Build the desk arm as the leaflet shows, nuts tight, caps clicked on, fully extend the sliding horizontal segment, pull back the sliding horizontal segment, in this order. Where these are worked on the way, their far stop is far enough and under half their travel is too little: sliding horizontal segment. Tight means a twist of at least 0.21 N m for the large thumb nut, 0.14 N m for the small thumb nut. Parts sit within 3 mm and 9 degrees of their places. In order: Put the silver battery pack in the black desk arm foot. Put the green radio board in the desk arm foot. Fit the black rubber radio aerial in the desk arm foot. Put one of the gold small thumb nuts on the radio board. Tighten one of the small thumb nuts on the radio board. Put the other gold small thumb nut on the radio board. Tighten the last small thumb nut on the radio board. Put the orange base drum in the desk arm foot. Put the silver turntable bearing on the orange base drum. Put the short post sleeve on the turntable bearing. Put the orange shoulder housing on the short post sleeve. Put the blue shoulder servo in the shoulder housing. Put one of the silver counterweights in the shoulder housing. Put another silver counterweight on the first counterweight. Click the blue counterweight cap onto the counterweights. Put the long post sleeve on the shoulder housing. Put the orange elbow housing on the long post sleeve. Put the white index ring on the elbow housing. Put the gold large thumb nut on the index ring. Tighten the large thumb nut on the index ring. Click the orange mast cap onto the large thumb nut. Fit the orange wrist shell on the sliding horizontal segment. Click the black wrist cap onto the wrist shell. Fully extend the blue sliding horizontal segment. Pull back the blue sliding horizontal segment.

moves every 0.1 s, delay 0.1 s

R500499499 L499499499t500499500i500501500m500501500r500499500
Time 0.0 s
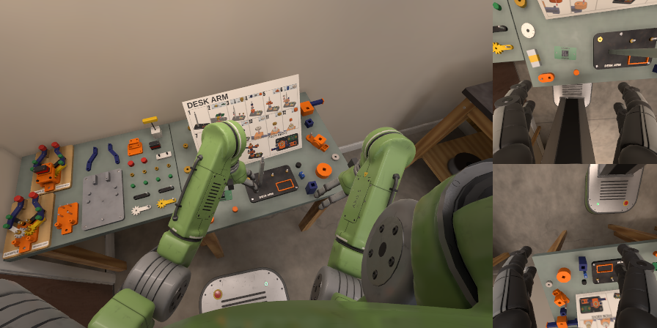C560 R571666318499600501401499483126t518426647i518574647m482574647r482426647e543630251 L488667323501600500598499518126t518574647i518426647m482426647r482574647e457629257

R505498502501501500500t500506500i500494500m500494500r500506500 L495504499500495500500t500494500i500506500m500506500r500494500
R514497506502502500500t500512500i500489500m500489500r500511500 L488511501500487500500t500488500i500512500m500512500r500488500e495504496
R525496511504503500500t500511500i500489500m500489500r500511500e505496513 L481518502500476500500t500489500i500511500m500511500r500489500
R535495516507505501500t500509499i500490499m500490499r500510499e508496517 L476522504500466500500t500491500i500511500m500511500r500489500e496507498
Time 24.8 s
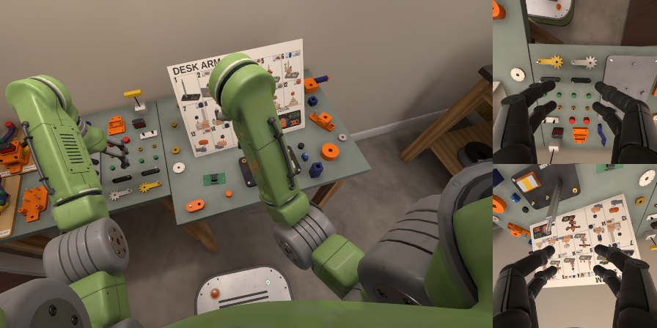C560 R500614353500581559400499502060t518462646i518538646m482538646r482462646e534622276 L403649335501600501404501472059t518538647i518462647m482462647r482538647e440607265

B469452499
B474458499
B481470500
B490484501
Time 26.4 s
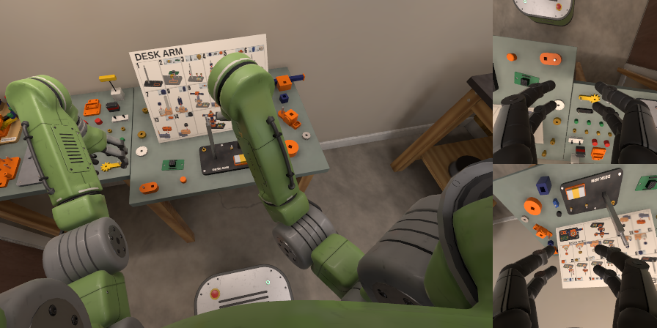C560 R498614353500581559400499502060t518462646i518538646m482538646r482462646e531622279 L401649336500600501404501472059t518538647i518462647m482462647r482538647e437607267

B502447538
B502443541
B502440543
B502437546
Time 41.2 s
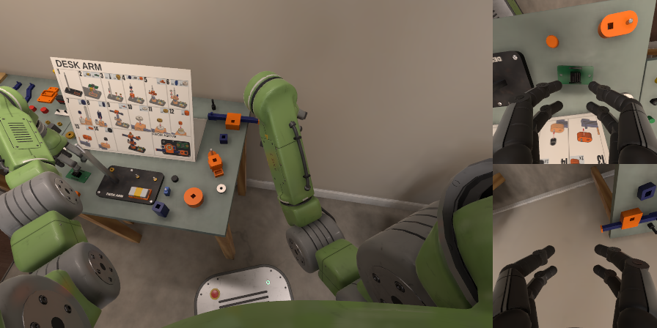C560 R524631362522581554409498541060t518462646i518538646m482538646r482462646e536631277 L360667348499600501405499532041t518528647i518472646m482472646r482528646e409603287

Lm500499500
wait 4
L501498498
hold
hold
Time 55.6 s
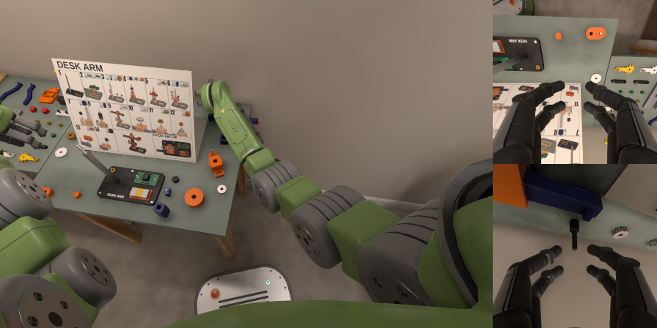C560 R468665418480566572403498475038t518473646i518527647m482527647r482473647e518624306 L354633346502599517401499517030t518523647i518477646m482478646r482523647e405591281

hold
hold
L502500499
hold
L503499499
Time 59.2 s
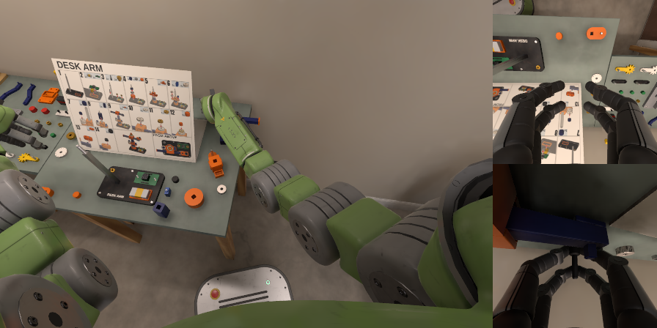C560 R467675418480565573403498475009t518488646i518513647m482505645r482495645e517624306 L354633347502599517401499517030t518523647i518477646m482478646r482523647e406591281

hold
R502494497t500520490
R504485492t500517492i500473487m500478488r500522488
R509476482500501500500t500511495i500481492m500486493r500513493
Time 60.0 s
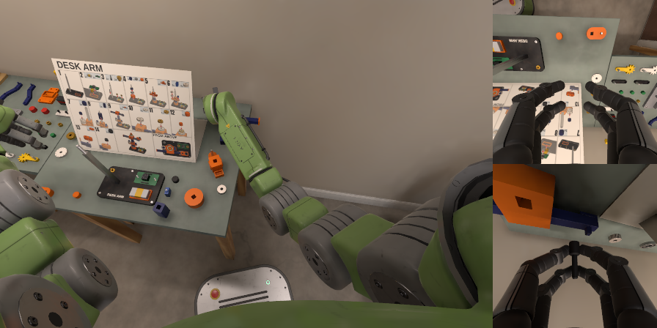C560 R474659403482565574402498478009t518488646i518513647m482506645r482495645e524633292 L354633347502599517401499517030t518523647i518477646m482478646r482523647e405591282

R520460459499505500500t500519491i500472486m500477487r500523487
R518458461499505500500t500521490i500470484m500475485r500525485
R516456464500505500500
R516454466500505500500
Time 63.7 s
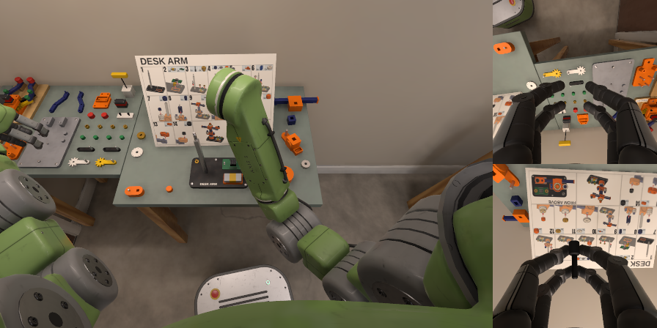C560 R491614369492565575400498491009t518488647i518512647m482506645r482495646e527631282 L355634347502599517401499517030t518523647i518477646m482478646r482523647e406591282

B501505499
B503510497
B506519495
B509528493
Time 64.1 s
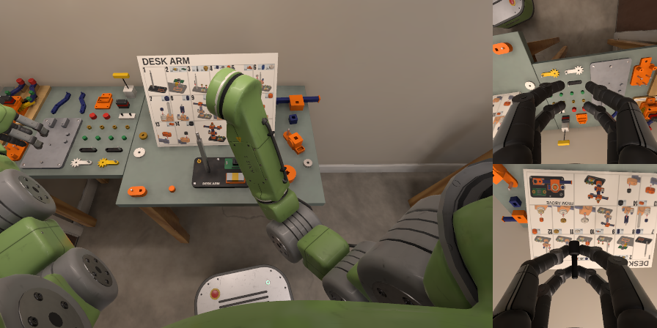C560 R489614369492565575400497491009t518488647i518512647m482506645r482495646e523630282 L353632347501599517401498517030t518523647i518477646m482478646r482523647e402591282

B511536491
B513543488
B515548487
B517553485
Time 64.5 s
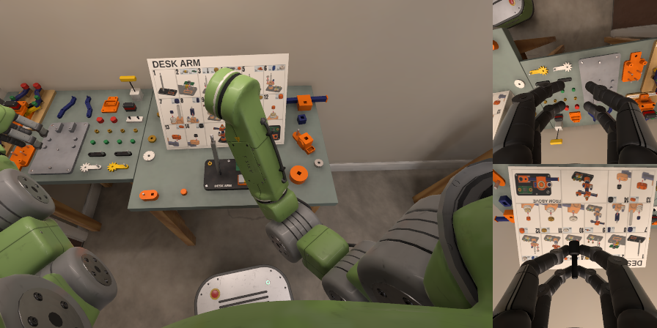C560 R490614369492565575400498491009t518488647i518512647m482506645r482495646e523630283 L354633347502599517401499517030t518523647i518477646m482478646r482523647e403591283

B519557484
B520560483
B520562483
B520563483
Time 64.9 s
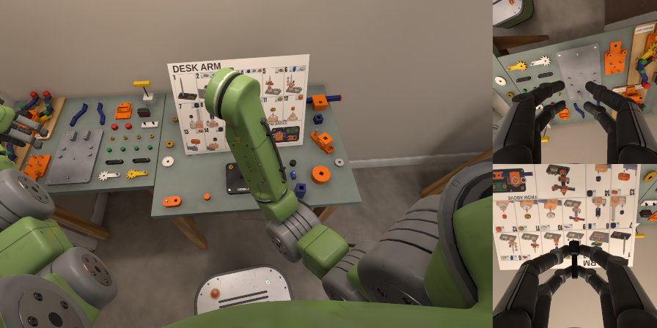C560 R490614369492565575400497491009t518488647i518512647m482506645r482495646e522630283 L354633347501599517401499517030t518523647i518477646m482478646r482523647e402591283

B520563483
B520561484
B519559484
B517555485
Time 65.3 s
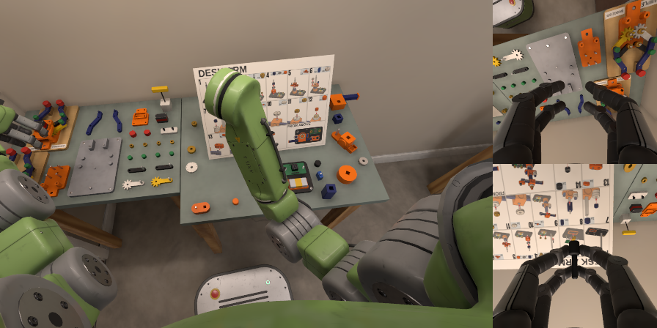C560 R490614369492565575400498491009t518488647i518512647m482506645r482495646e524631283 L354634347502599517401499517030t518523647i518477646m482478646r482523647e403591283

B516550486
B514544488
B512538490
B510531492
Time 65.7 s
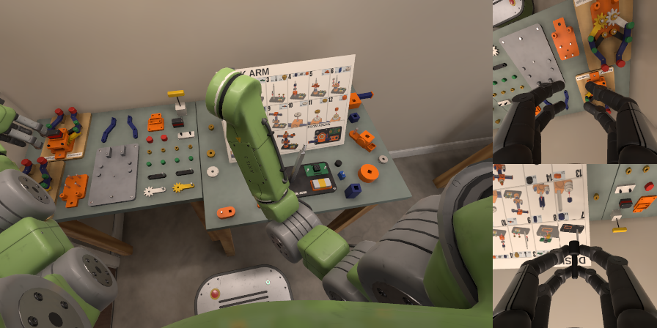C560 R491614369492565575400498491009t518488647i518512647m482506645r482495646e525631282 L355634347502599517401499517030t518523647i518477646m482478646r482523647e405591282

B508524493
B505515495
B502507498
hold
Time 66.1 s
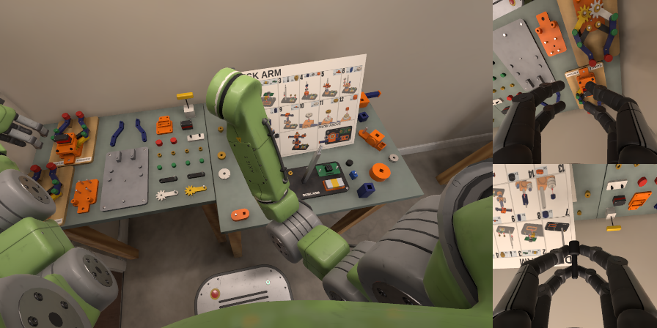C560 R491614369492566575400498491009t518488647i518512647m482506645r482495646e527631282 L355634347502599517401499517030t518523647i518477646m482478646r482523647e407591281

hold
hold
hold
hold
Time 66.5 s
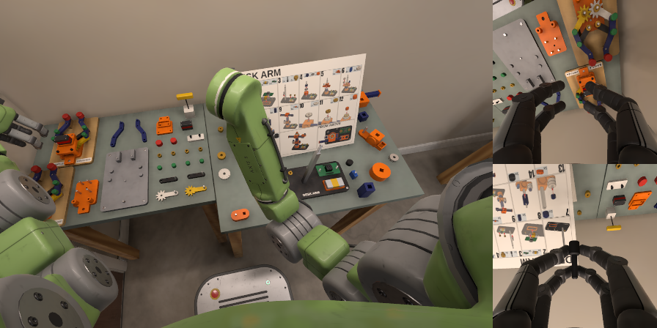C560 R490614369492565575400497491009t518488647i518512647m482506645r482495646e525631282 L354633347501599517401498517030t518523647i518477646m482478646r482523647e405591282

R507507496500504500500
R516514491500509500500
R524523486500516500500
R529527484500522500500
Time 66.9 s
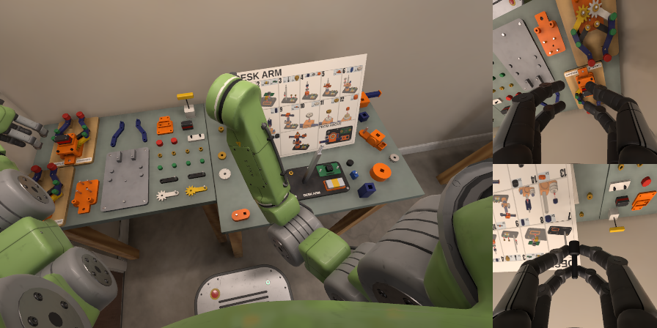C560 R494618367498565576400498499009t518488647i518512647m482506645r482495646e529633278 L354634347502599517401499517030t518523647i518477646m482478646r482523647e406591282

R532533482500529500500t500512495i500483493m500486493r500514493
R534537481500536500500t500514494i500480491m500483492r500517491
R534538481500540500500t500516492i500477489m500481489r500519489
R534537482500542499500t500518491i500475487m500478487r500522487
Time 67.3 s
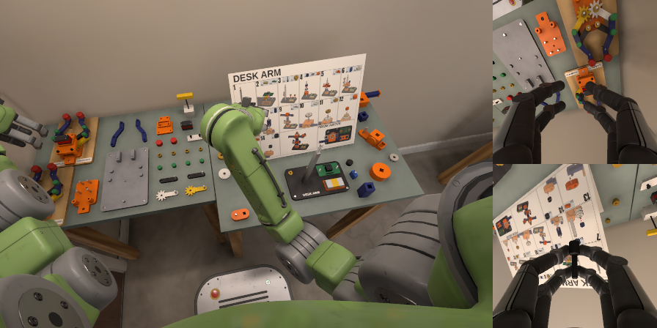C560 R507632360530566569409497541008t518488646i518512647m482506645r482495645e531637272 L354633347502599517401499517030t518523647i518477646m482478646r482523647e405591282

R535536483499542500500t500520490i500472485m500476485r500524485
R535536484499541500500t500520490i500471484m500475485r500525485
R530530486500534500500
R523523488500525500500
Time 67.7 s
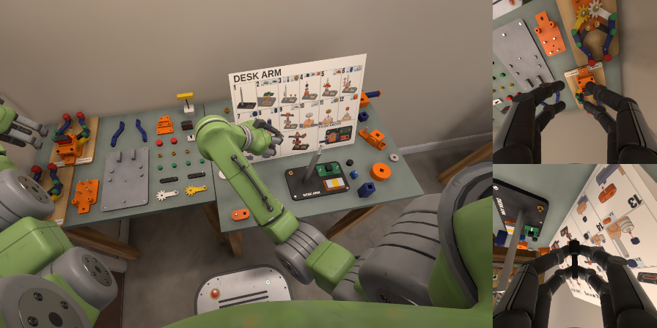C560 R522647352562566542446498584007t518489646i518512646m482505645r482495645e530636274 L354633347502599517401499517030t518523647i518477646m482478646r482523647e406591282

R519519489499520500500
R519520489499519500500
R523524488500521500500t500518491i500474487m500478487r500523487
R527529487500521501500t500520490i500472485m500475485r500525485
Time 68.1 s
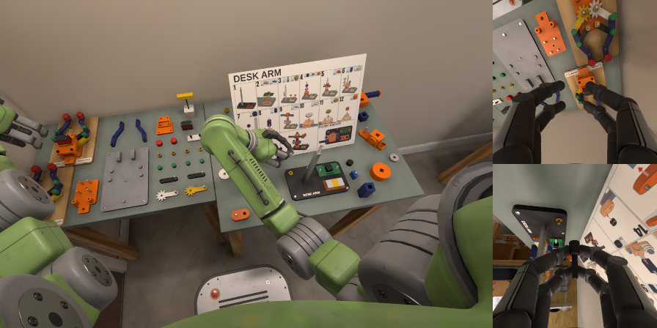C560 R530656348572565522472498596007t518489646i518511646m482505645r482495645e532629275 L354633347502599517401499517030t518523647i518477646m482478646r482523647e405591282

R523528489500516501500e505496502
R516523493500510500500t500517492i500475488m500478488r500522488e504501501
R508513496t500519491i500473486m500476487r500524486e502501501
R504505498t500513494i500480491m500484492r500517491e501501500
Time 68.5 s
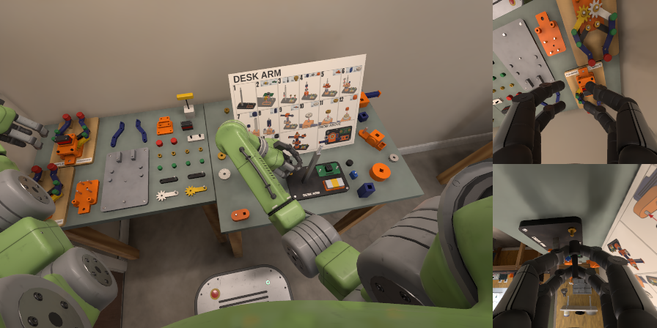C560 R538667344575565507493498600007t518489646i518512646m482505645r482495645e534629275 L354634347502599517401499517030t518523647i518477646m482478646r482523647e405592282

Rt500509496i500486494m500490495r500511495
hold
Ri500486495r500511495
hold
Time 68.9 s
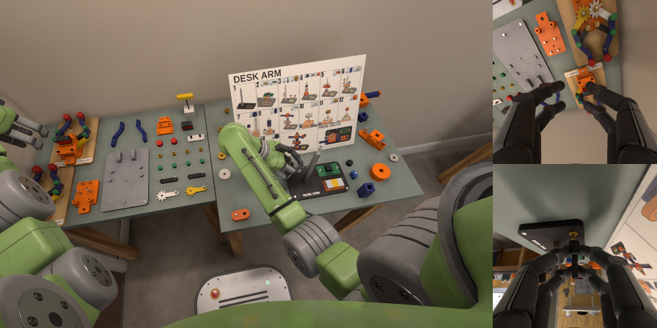C560 R538667343575565507493498600008t518488646i518512647m482506645r482495645e534629275 L354634347502599517401499517030t518523647i518477646m482478646r482523647e405592282

hold
R502500499500500501500
R503502499
R505503498501500502500
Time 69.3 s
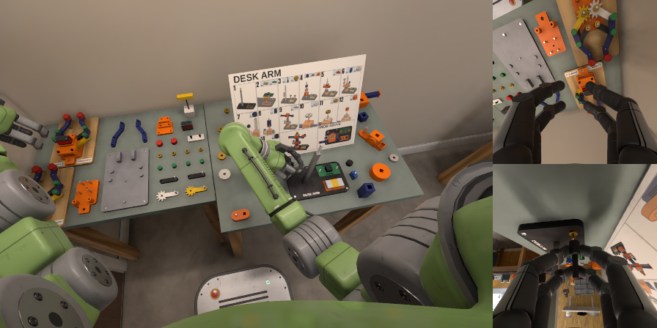C560 R539668343575566507493498600008t518488646i518512647m482506645r482495646e534630275 L354634347502599517401499517030t518523647i518477646m482478646r482523647e405592282

R504504499
R502505499
R501505499
R500505499
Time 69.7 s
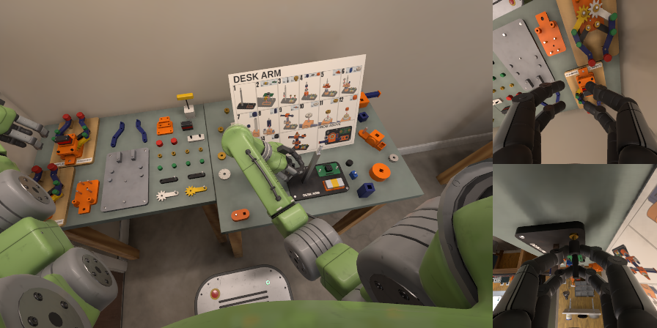C560 R539670343574567507493497600008t518488646i518512647m482506645r482495646e535631274 L354634347502599517401499517030t518523647i518477646m482478646r482523647e405592282

R501506499
R501506499
R501506499
R501506499t500511496i500485493m500487494r500512494
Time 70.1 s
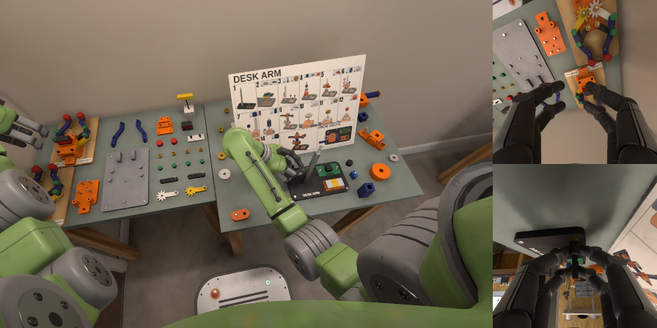C560 R539672344574567508493497600008t518488646i518512647m482506645r482495646e535633274 L354634347502599517401499517030t518523647i518477646m482478646r482523647e405592282

Rt500513494i500482491m500485492r500515492e499496502
Rt501515494i500479490m500482491r500518491
Rt501517493i500477489m500479489r500520489
Rt501518491i499475487m500477487r500523487
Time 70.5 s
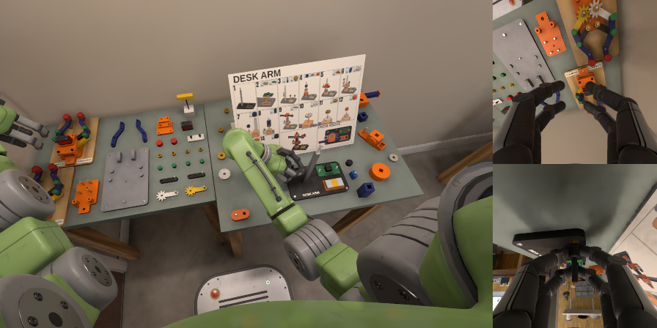C560 R540673344574567507493497600006t518488646i518511646m482505645r482495645e535632274 L354634347502599517401499517030t518523647i518477646m482478646r482523647e405592282

Rt501514494i500481491m500483491r500518491
R500499498t500504498i500494498m500495498r500505498
R501497498t500499500i500501500m500501500r500499500
Rt500498500i500501500m500502500r500499500
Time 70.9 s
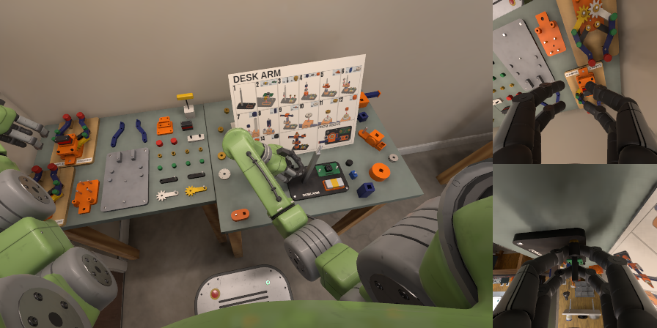C560 R540672343574567507493497600009t518488646i518512647m482507646r482494646e535632274 L354634347502599517401499517030t518523647i518477646m482478646r482523647e405592282

R501498499t500498500i500501500m500502500r500498500
R501497499t500498500i500501500m500502500r500498500
R499496498t500494500i500505499m500508500r500492500
R491492498t500493500i500509499m500511500r500488500
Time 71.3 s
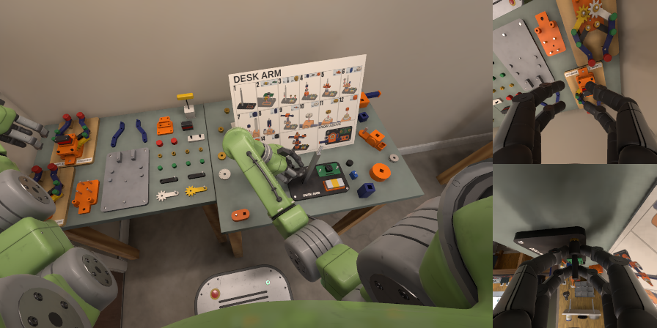C560 R539671343574567507493497600015t518484647i518515647m482510646r482490646e535631274 L354634347502599517401499517030t518523647i518477646m482478646r482523647e405592282

R481487497499499501500t500495500i500507500m500510501
R470484496498498502500i500503501r500493501
R463484495497497504500m500503501
R458487494497496505500
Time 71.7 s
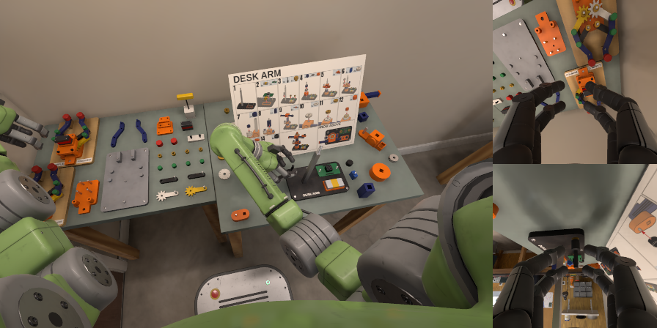C560 R528666342572569508490499599027t518479647i518521647m482520647r482480647e531624276 L354634347502599517401499517030t518523647i518477646m482478646r482523647e405592282

R457490493496495506500m500501500r500499500
R457492495495493508500
R457493499495492509500
R458494506495491509500
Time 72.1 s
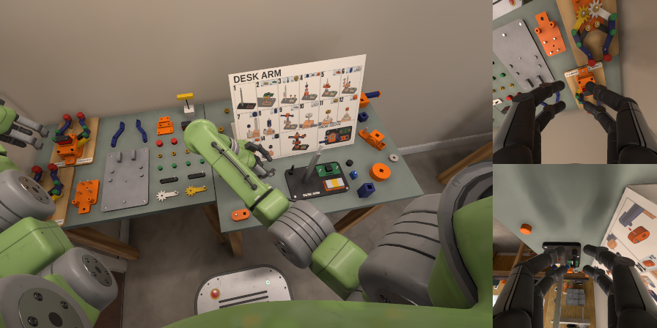C560 R510662340564576510481504598026t518479647i518521647m482521647r482479647e524616279 L354634347502599517401499517030t518523647i518477646m482478646r482523647e405592282

R460496512495491508500
R462497518496491508500
R464497523496490507500
R466497527497490507500
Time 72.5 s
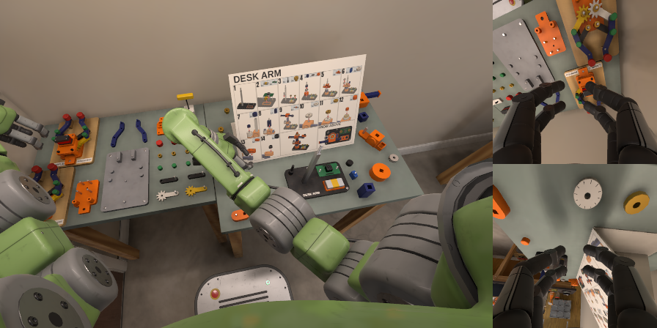C560 R493661347555582512468508594026t518479647i518521647m482521647r482479647e515614287 L354634347501599517401499517030t518523647i518477646m482478646r482523647e406592282

R468498529498490507500
R473499531498489508500
R478500534498488508500
R485502538499488508500 L502498499
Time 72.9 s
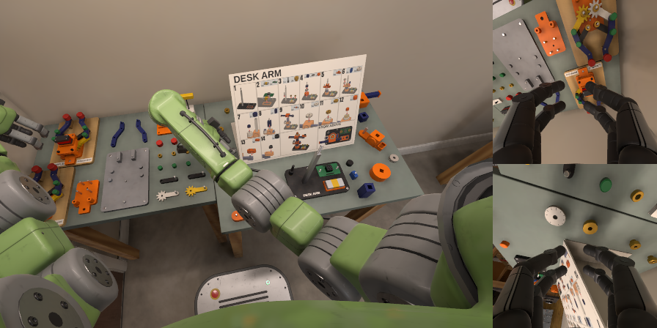C560 R481661360546587516454509588026t518479647i518521647m482521647r482479647e507614296 L354634347501599517401499517030t518523647i518477646m482478646r482523647e406592282

R490504540500487508500
R496505542500487509500
R499506543499486509500
R503506542499486509500
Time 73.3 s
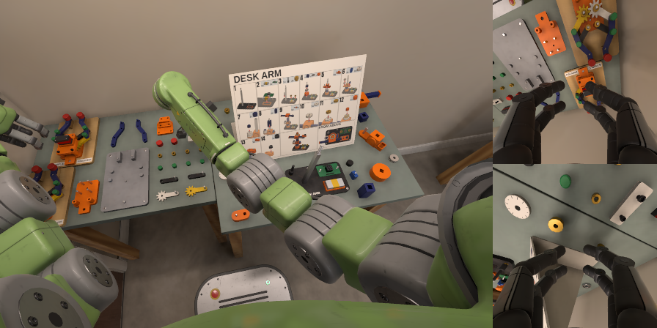C560 R477664377533592520438505578026t518479647i518521647m482521647r482479647e506612305 L354634347501599517401499517030t518523647i518477646m482478646r482523647e406592281

R505506539498487510500
R508505533498489509500
R509503525498491508500
R507501513
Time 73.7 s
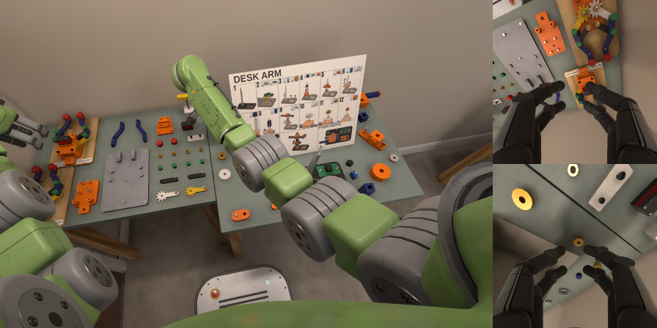C560 R478666390520596521426501568026t518479647i518521647m482521647r482479647e509608313 L354634347502599517401499517030t518523647i518477646m482478646r482523647e406592281

hold
R502499500
hold
hold
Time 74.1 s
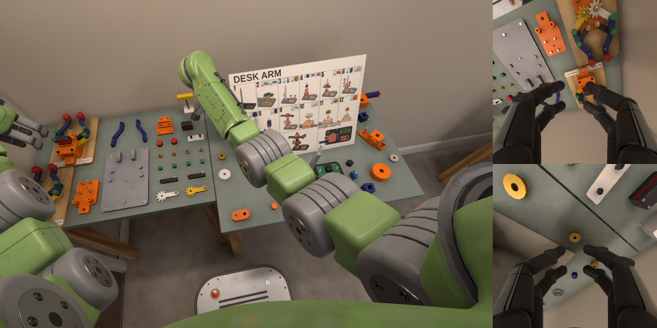C560 R479666392518596521425499567026t518479647i518521647m482521647r482479647e509608314 L354634347502599517401499517030t518523647i518477646m482478646r482523647e406592281

R502500499
hold
hold
hold
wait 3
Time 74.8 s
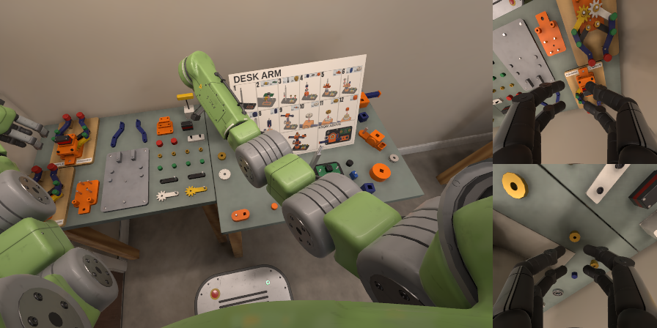C560 R479666392518596521425499567026t518479647i518521647m482521647r482479647e509608314 L354634347502599517401499517030t518523647i518477646m482478646r482523647e406592281

R502499498
hold
hold
hold
R500505499500494501500t500497500i500503500m500503500r500497500
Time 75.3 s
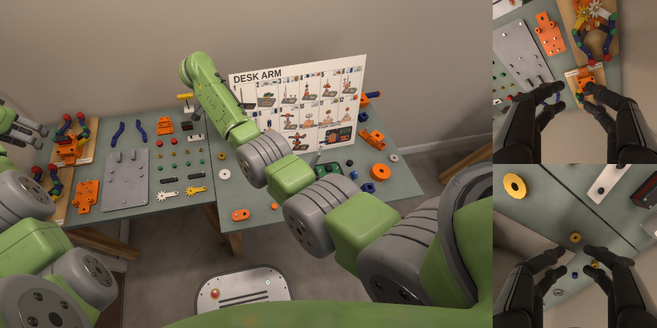C560 R479666392518596521425499567026t518479647i518521647m482521647r482479647e510608314 L354634347502599517401499517030t518523647i518477646m482478646r482523647e406592281

R499512499500488501500t500492500i500508500m500508500r500492500
R499516499500486501500m500508500
R499516499501487500500
R500516498500492500500
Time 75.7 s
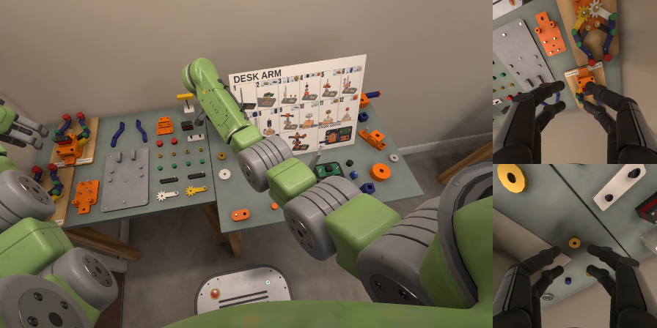C560 R478672392513596524415499553041t518471647i518528647m482528647r482472647e511612312 L354634347502599517401499517030t518523647i518477646m482478646r482523647e406592281

R500515498
R500508499
hold
hold
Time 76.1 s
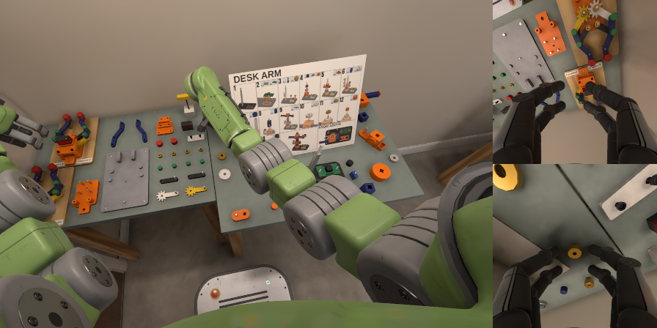C560 R478677392513596524414499551042t518471647i518529647m482529647r482471647e511612312 L354634347502599517401499517030t518523647i518477646m482478646r482523647e406592281

hold
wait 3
R502499500t500506500i500493500m500494500r500506500
Rt500511500i500488500m500489500r500511500
R502499500t500512500i500487500m500488500r500512500
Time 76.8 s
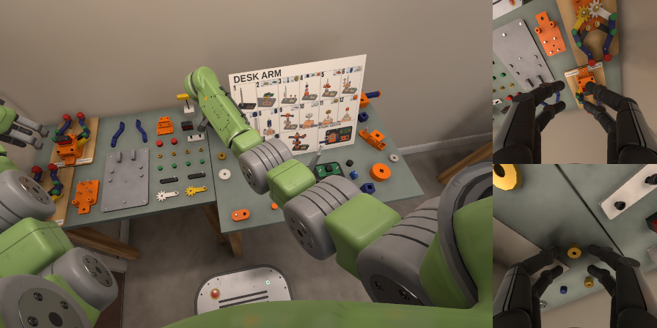C560 R478677392513596524414499551031t518477647i518523647m482524647r482476647e511612312 L354634347502599517401499517030t518523647i518477646m482478646r482523647e406592281

Rt500512500i500488499m500488500r500512500
Rt500505500i500493499m500494500r500506500
Rt500500499i500499500m500494500r500505500
Rt501507497i500490496m500494497r500507497
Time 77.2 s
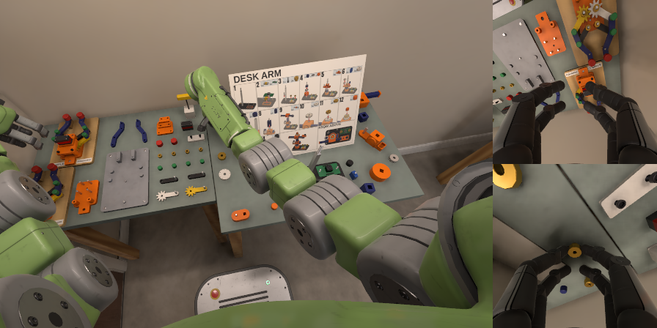C560 R478677392513596524414499551018t518483647i518517648m482514647r482487647e511612312 L354634347502599517401499517030t518523647i518477646m482478646r482523647e406592281

Rt501513495i500482493m500486494r500514494
Rt500517493i500476488m500482490r500518490
Ri500476489m500487493r500513493
R501497499t500516493i500475489m500488494r500512494
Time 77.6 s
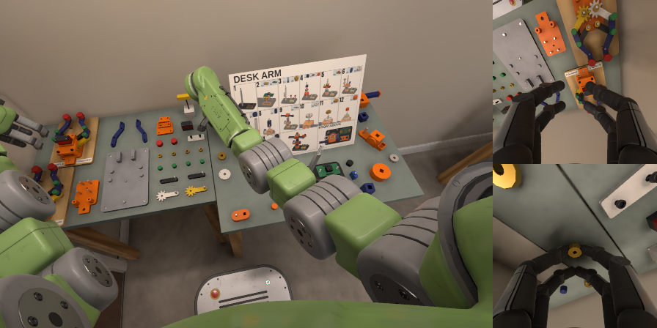C560 R478677392513596524414499551015t518485647i518515647m482506643r482495643e511612312 L354634347502599517401499517030t518523647i518477646m482478646r482523647e406592281

R500487499i500476489
R497474497
R491460493
R486452486
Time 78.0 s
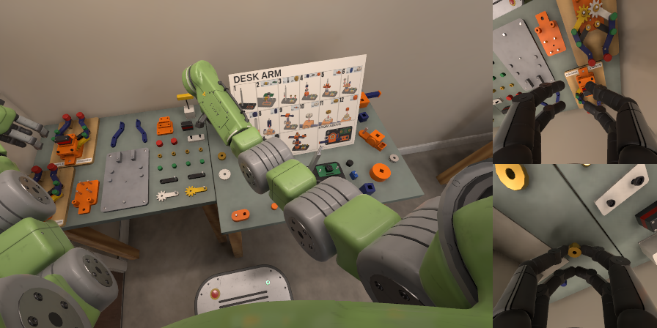C560 R476668391512596524414498551014t519485647i518515647m482506643r482495643e510611312 L354634346502599517401499517030t518523647i518477646m482478646r482523647e406592281

R481451476
R480458464
R482472450
R486484441
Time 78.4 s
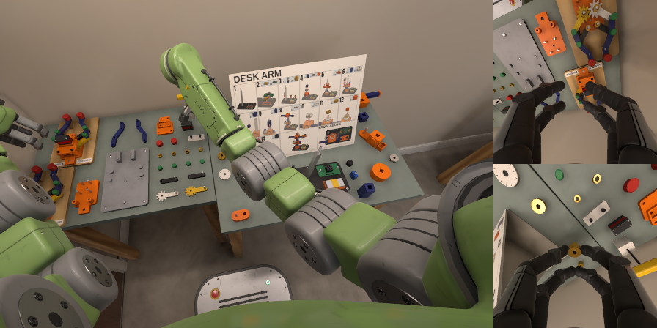C560 R468651378512596525414498550014t519485647i518515647m482506643r482495643e507611305 L354634346502599517401499517030t518523647i518477646m482478646r482523647e406592281

R491494439
R494497443
R495500452
R496501464
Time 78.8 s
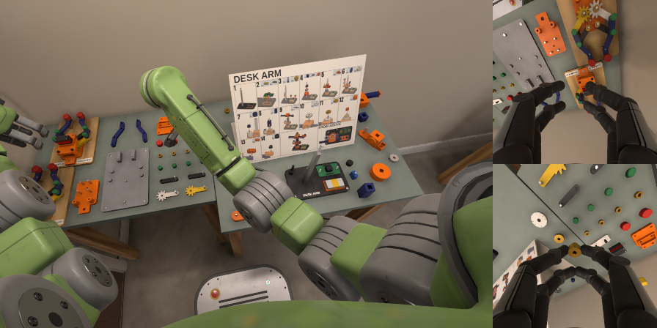C560 R464649356512596525414497550014t519485647i518515647m482506643r482495643e509617291 L354634347502599517401499517030t518523647i518477646m482478646r482523647e406592282

R498501480
hold
Ri501476489
Ri501476489
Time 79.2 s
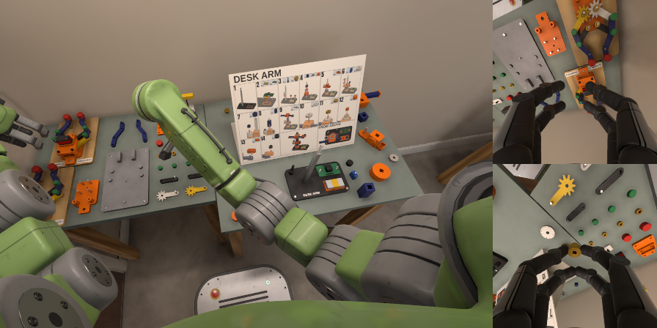C560 R464650351512596524414498551014t519485647i518515647m482506643r482495643e510617289 L354634347502599517401499517030t518523647i518477646m482478646r482523647e406592282

R502499498i501476489
R502494498i502476489e500493500 L501494498e499495501
R501486498i502476489e500485500 L501485498e499487501
R501478499i502476489e500477501 L501477499e499478501
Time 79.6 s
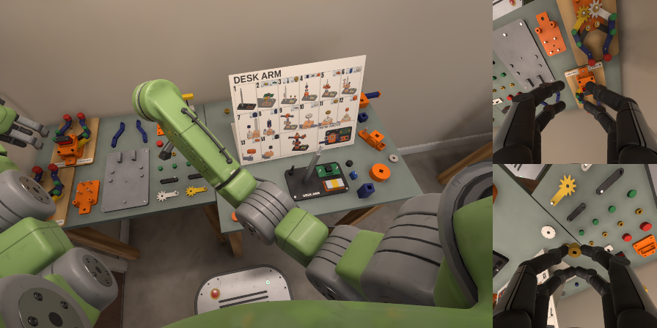C560 R464650350513596524414499551014t519485647i518515647m482506643r482495643e510617288 L354634347502599517401499517030t518523647i518477646m482478646r482523647e406592282

R501474499i502476489e499475501 L502474499e499475501
R502473499i502476489e499475501 L502473499e499474501
R501477499i502476489e500477501 L502476499e499477501
R501484499t499517493i502476489e500484500 L501484499e499484501
